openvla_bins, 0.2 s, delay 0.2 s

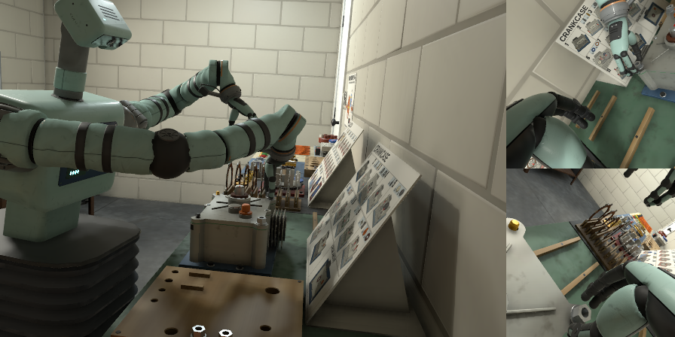R 42 59 1120, -6 98 18, -7 -18 98, 28, tips 12 19 104, 18 60 106, 4 60 105. L -30 -90 1296, -6 98 18, -89 -13 44, 66, tips 13 0 105, 20 -79 106, 5 -78 105. Camera 1241, 6 -98 -18

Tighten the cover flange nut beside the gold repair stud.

128 128 128 128 128 128 90 128 128 128 128 128 128 128 128 128 128 128 128 128 128 128 210 128 128 128 128 128 128 128 128 128
